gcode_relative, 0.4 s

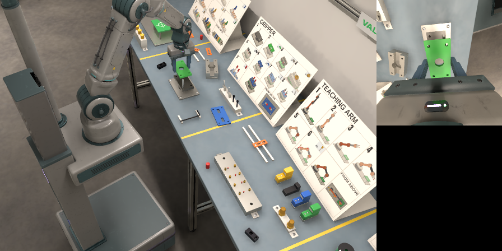R 506 95 115, 1 1 -100, -98 21 0, 57. Base. Camera -222 -993 1160, 39 55 -74, 82 -58 0

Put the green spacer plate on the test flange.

G91 G1 X1.6 Y-7.5 Z-1.7 A0.0 B0.0 C0.0 S47.1
